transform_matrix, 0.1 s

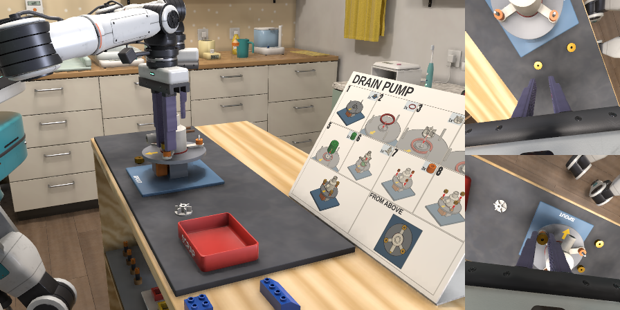R 511 -103 118, 0 0 -100, -58 81 0, 23. L 516 126 128, 0 0 -100, -100 0 0, 28. Camera 613 -1081 416, 4 95 -32, 100 -4 0
right matrix: -0.811 -0.585 0.000 0.511 -0.585 0.811 0.003 -0.103 -0.001 0.002 -1.000 0.118; gripper: 0.023
left matrix: -0.003 -1.000 0.004 0.516 -1.000 0.003 0.001 0.126 -0.001 -0.004 -1.000 0.128; gripper: 0.028

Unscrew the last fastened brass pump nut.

right matrix: -0.816 -0.578 0.000 0.511 -0.578 0.816 0.002 -0.104 -0.001 0.002 -1.000 0.119; gripper: 0.038
left matrix: -0.003 -1.000 0.004 0.515 -1.000 0.003 0.002 0.126 -0.002 -0.004 -1.000 0.128
